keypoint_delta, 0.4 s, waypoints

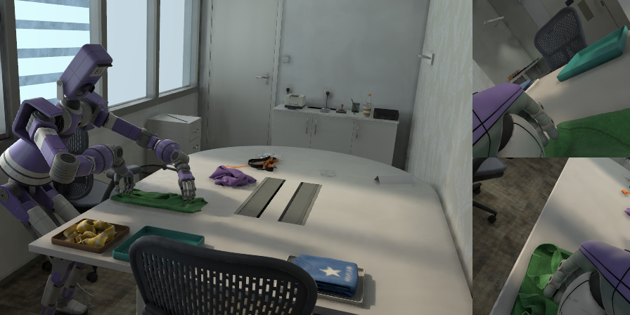R -489 748 2084, -6 99 -13, 42 14 89, 29, tips 15 25 124, 21 69 125, 4 68 125, -13 69 122. L -186 741 2032, 15 92 -38, -33 40 85, 28, tips 15 -25 125, 21 -68 125, 4 -69 125, -12 -69 121. Base. Camera 782, 1 26 97, 100 -6 0

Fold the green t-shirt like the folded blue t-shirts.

R504443482492500505502500500t500500500i500500500m500500500r500500500 L495436508485506535491516523t500501500i500500500m500500500r500500500 B500500500
